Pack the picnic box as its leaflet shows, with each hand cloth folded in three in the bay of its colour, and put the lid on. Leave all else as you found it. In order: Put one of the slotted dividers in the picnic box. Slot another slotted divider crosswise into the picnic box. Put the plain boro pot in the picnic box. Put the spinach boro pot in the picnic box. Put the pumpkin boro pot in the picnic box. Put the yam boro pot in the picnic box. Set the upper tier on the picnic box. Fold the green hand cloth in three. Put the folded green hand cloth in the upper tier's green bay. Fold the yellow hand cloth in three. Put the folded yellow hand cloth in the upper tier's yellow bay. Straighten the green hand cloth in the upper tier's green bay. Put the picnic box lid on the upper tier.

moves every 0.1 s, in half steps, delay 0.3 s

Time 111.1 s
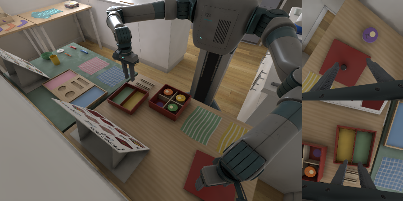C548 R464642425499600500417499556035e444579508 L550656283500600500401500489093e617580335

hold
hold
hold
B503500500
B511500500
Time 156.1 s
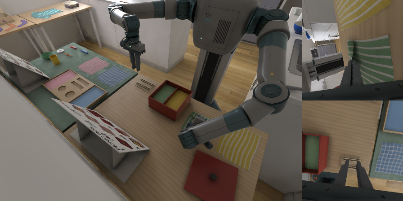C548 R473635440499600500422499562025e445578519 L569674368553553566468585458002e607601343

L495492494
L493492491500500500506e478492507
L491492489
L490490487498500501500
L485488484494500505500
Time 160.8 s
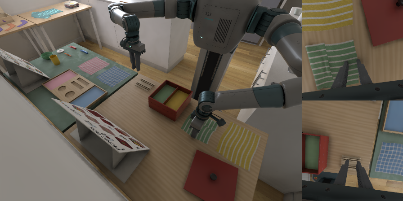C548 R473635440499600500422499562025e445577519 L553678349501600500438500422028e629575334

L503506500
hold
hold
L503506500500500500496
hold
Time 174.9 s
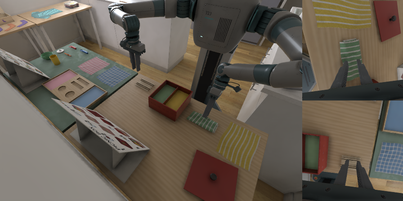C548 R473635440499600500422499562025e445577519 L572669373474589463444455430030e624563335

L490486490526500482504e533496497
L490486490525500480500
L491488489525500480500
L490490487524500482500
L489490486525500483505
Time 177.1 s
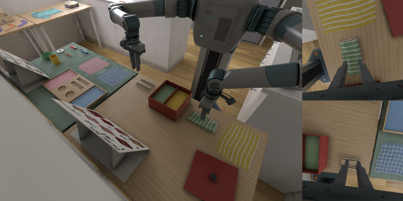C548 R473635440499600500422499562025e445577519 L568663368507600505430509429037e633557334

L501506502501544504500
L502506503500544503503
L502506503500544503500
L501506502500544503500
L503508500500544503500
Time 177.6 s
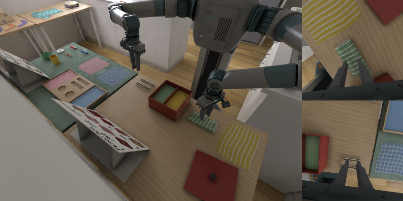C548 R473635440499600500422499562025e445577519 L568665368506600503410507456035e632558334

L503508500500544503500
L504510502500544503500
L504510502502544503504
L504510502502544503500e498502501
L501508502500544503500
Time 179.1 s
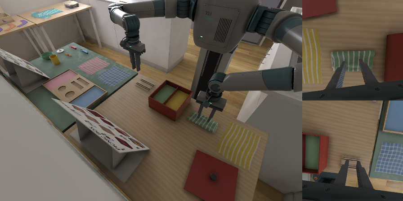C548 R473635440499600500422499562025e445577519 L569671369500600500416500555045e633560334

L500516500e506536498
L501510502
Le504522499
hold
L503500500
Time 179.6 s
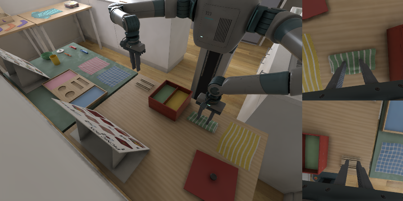C548 R473635440499600500422499562025e445578519 L569676369500600500422500562045e633565333

hold
hold
L501500502
L501502502
L501506502
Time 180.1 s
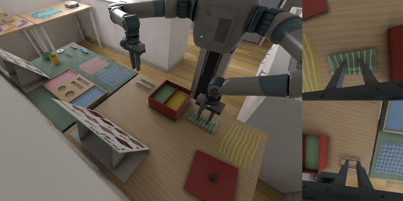C548 R473635440499600500422499562025e445578519 L569677369500600500422500562045e634567333

L500506500
L503506500
L503506500
L503506500
hold
hold
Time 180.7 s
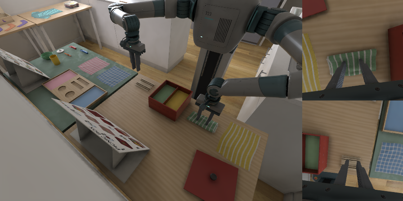C548 R473635440499600500422499562025e445578519 L569678369500600500422500562045e633568333

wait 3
L503504500
hold
hold
L503506500
hold
hold
L503506500500500500496
L503504500
hold
L503504500500500500497
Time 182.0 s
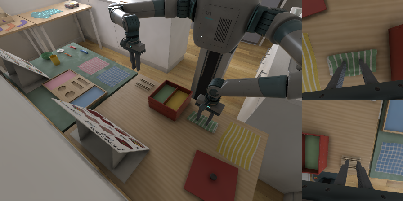C548 R473635440499600500422499562025e445578519 L569679369500600500422500562045e633569333

hold
L503506500
L503506500500500500497
hold
L504504502500500500496
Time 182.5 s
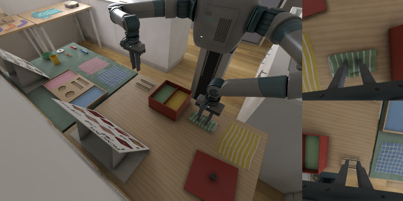C548 R473635440499600500422499562025e445578519 L569679369500600500422500562038e633569333

hold
hold
L503506500
L503506500500500500496
hold
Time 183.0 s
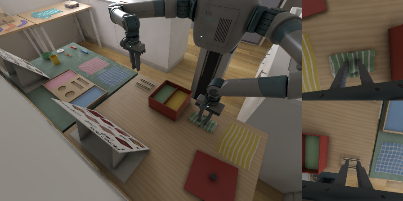C548 R473635440499600500422499562025e445578519 L569679369499600500422500562032e634569333

L504504502500500500497
hold
L504506502500500500497
hold
hold
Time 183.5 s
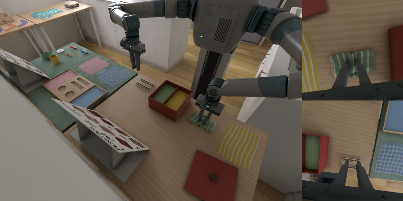C548 R473635440499600500422499562025e445578519 L569679369499600500422500563025e634569333

L504504502
L504504502502500499496
hold
L503506500
hold
L503506500500500500495
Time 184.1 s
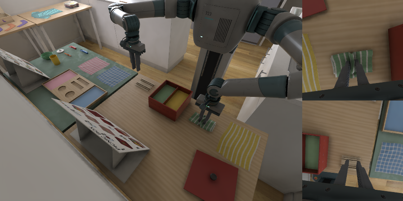C548 R473635440499600500422499562025e445578519 L569679369499600500422500563018e634569333

hold
L504504502
hold
L504506502500500500496
hold
hold
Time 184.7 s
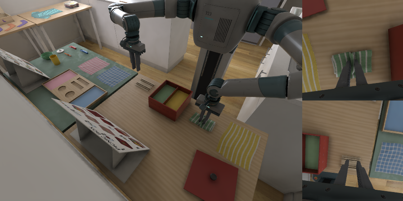C548 R473635440499600500422499562025e445578519 L569679369500600500422500563014e634569333

L503504500
L503504500500498500497
hold
L504506502
hold
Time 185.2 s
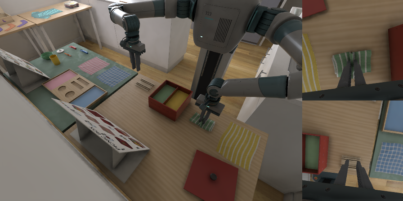C548 R473635440499600500422499562025e445578519 L569679369499600500422500563007e634569333

L503506500500500500497
L503504500500500500504
hold
hold
L504506502
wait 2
R501496507 L503502500
R498494514 L501498502
R493488526 L501488502
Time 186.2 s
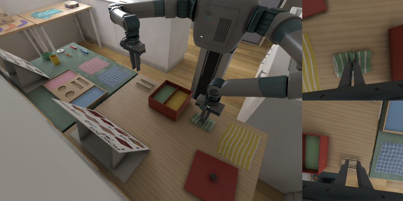C548 R473635440499600500422499562025e445578519 L569679369499600500422500562007e634569333

R489484534 L502478503
R485482542 L503468500
R484484545e506488546 L504464499
R483484546 L503462498
R483482546 L503462498
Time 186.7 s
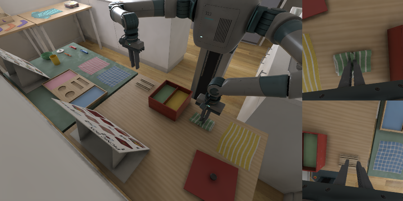C548 R472633444499600500422499562025e445577523 L569676369499600500422500562007e634568333

R481484548 L500460500502496499500
R480482549 L500454503500492500500
R480484549 L498448504500488500500
R480484549 L499448506500484500500
R481484548 L501446504502482499500
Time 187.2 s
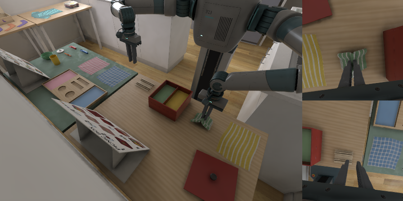C548 R467630455499600500422499562025e447574535 L569668368500600500421500561007e636562333

R481482548 L498446504502482499500
R485482542 L497446502500482500500e501464507
R490484536502500499500e510492533 L495448504500482500500e498474507
R494490525 L497450505500484500500e499468506
R497492515 L497456505500486500500
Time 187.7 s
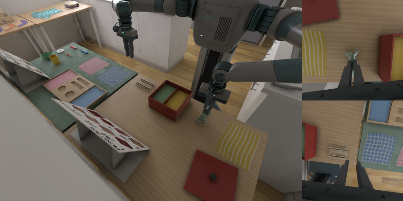C548 R462626465499600500422500562025e450572547 L568656369500600500414500551007e638556333

L500466503500490500500
L502480503502492499500
L501488502
L501494502500498500500
hold
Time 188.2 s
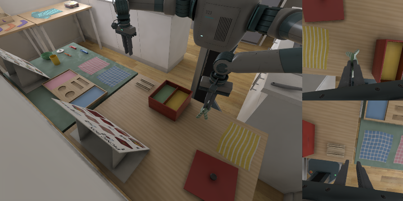C548 R461625470500600500422500562025e452570553 L567647370500600500409500541007e638549335

L503498500
hold
hold
hold
hold
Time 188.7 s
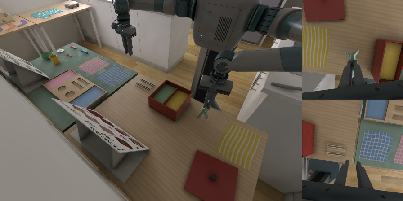C548 R461625470500600500422500562025e452570553 L567646370500600500408500540007e638548335

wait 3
L501496502500498500500
L498490504500494500500
L492484509500486500500
L484478512500480500500
L481470515500474500500
L478466517500472500500
L476464518500468500500
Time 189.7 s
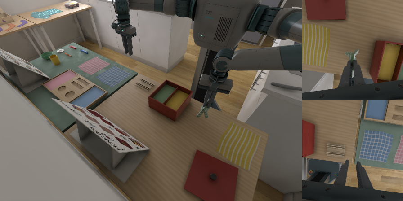C548 R461625470500600500422500562025e452570553 L566644371500600500406500535007e637547335

L473468521500468500500e469474512
L470472526501468502500
L465478530501468502500
L459482535500468500500
L456490537500466500500
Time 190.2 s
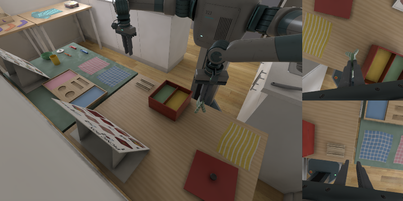C548 R461625470500600500422500562025e452570553 L560637375500600500401500513007e632543337

L455494540498466501500
L455496543500468503500
L455498543500468503500e434490523
L452500543501468502500
L452500543500468500500
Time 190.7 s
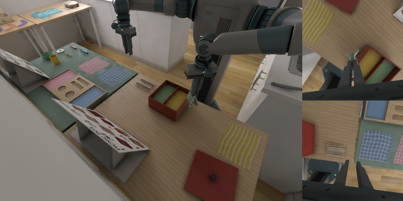C548 R461625470500600500422500562025e452571553 L550635383500600500401500487007e620539340

L455500543500468500500
L456498542500468500500
L456498542501468502500
L457498539501468502500
L456498537500468503500e445494533
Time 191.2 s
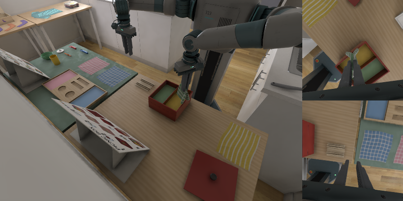C548 R461625470500600500422500562025e452571553 L539635392500600500407500463006e605537346

L454498539498468501500
L452498540500466500500
L452500543501466502500
L451502541501468502500
L455504540500468503500
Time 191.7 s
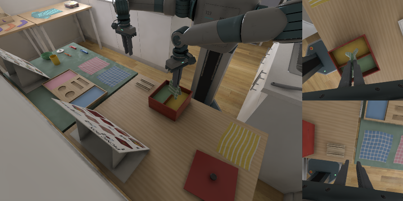C548 R461625470500600500422500562025e452571553 L529635401500600500419500441006e593536353

L460510536500470500500
L471518528500478500500
L484526518500490500504
L496530508
L501532502500500503504e488518504
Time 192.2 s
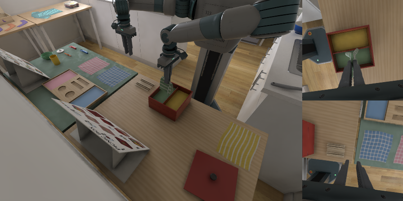C548 R461625470500600500422500562025e452571553 L518636410500600500437500423006e582537360

L503534500
L502532499
L503528500500500500500
L502524499
L502520499
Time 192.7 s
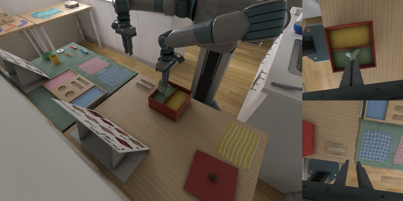C548 R461625470500600500422500562025e452571552 L516644411500600500439500421003e578540362

L502518499
L502516499
L503516500
L503514500
L504512499
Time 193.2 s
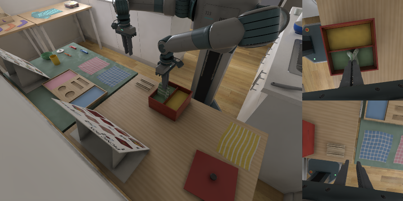C548 R461625470500600500422500562025e452571553 L516649411500600500439500421003e576544362

L504510499
L504506499
hold
L503500500
hold
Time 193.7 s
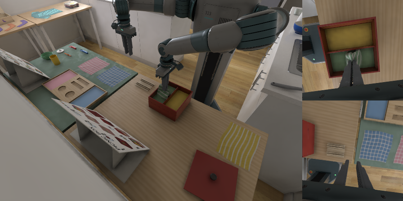C548 R461625470500600500422500562025e452571553 L516652411500600500439500421003e576546362

hold
L503496500
L502492499
L502484499
L500480497
L501478494
L498480491
L494484489
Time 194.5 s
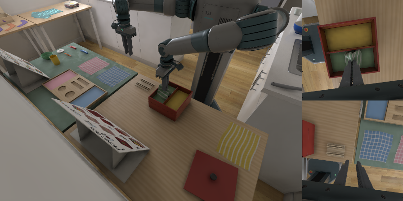C548 R461625470500600500422500562025e452571553 L516652410500600500439500421003e576546362

L490488487
L489492483
L488496481
L488502481
L488506484
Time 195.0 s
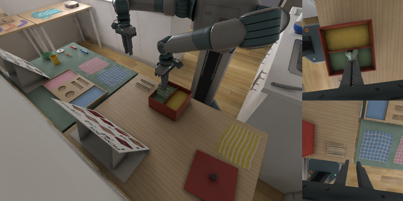C548 R461625470500600500422500562025e452571553 L515648408500600500439500421003e577545362

L489508486
L490510487
L491512489
L493512488
L493512488
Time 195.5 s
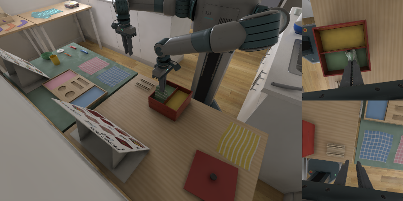C548 R461625470500600500422500562025e452571553 L512649405500600500439500421003e577547361

L493514485
L495516487
L494518489e491512505
L494516492
L494516492
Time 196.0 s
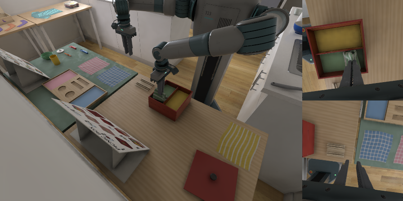C548 R461625470500600500422500562025e452571553 L509652402500600500439500421003e576550361

L496516495
L498516494
L501512494
L502508496
L503502498
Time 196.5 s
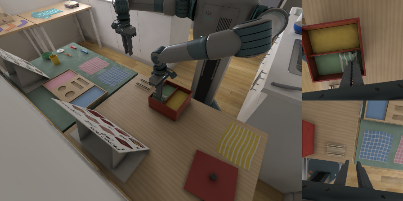C548 R461625470500600500422500562025e452571553 L508656400500600500439500421003e575552361

hold
hold
L503500500
L501504502
L502508503
L504512505
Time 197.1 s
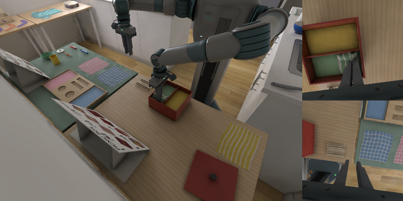C548 R461625470500600500422500562025e452571553 L507658399500600500439500421003e575553361

L507512509
L510510513
L512508516
L515506516
L515504516
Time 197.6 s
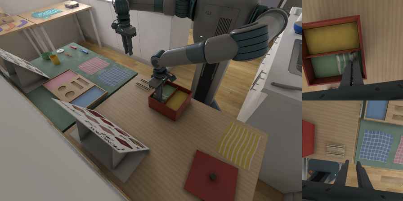C548 R461625470500600500422500562025e452571553 L508660400500600500439500421003e574555361

L516502518
L516504518
L516504518
L518502516
L518502516
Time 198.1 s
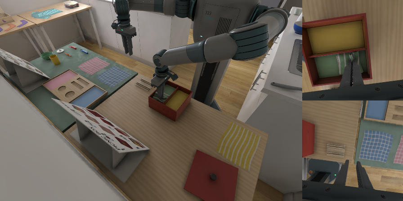C548 R461625470500600500422500562025e452571553 L510661403500600500439500421003e574554362

L515502516
L514502515
L510502513
hold
hold
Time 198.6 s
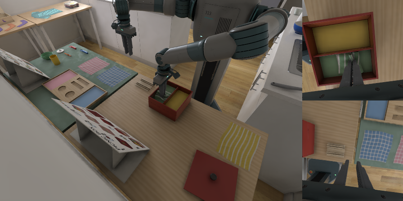C548 R461625470500600500422500562025e452571553 L513662407500600500439500421003e574554362

L504500502
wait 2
L504498502
L505496503
L507490505
L508488507
L511488507
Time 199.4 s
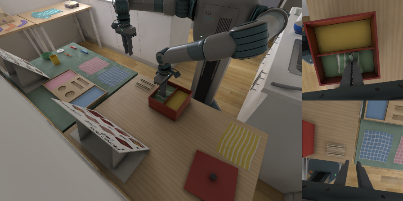C548 R461625470500600500422500562025e452571553 L514661408500600500439500421003e574553362

L512492509
L513494510
L513496513
L511498514
L511500514
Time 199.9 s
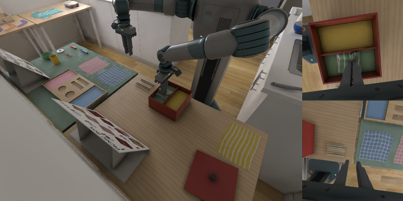C548 R461625470500600500422500562025e452571553 L515660409500600500439500421003e574552362

L511502514
L511504514
L510506513
L511506511
L509504508
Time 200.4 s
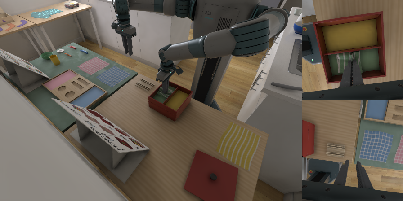C548 R461625470500600500422500562025e452571553 L517660412500600500439500421003e574551363

L507502505
hold
L504500502
hold
hold
hold
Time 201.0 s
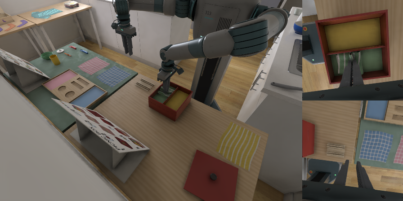C548 R461625470500600500422500562025e452571553 L519661414500600500439500421003e573552363

L500498497
L499496496
L495494491
L493494488
L490492485
L489492483
L488492481e498498501
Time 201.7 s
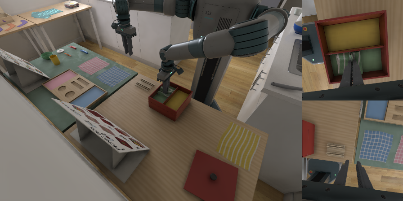C548 R461625470500600500422500562025e452571553 L518661413500600500439500421003e573552363

L490492480
L490490480
L491488482
L489484483
L490484485
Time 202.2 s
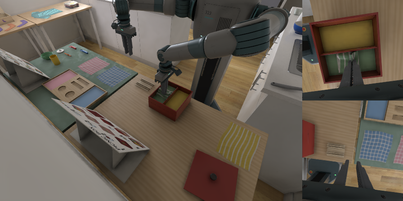C548 R461625470500600500422500562025e452570553 L515659409500600500439500421003e574551362

L492484486
L492484486
L492484486
L492484486
L491486489
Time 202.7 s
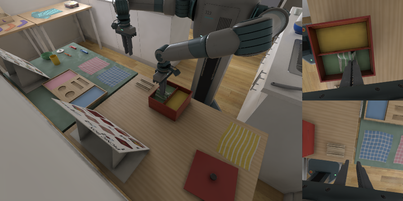C548 R461625470500600500422500562025e452570553 L512656406500600500439500421003e575551362

L494488492
L496492495
L498494497
hold
hold
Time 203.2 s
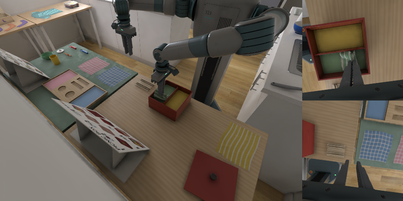C548 R461625470500600500422500562025e452570553 L510654403500600500439500421003e575550361

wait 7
L504498502
L507498502
L509502508
L511504511
L512504516
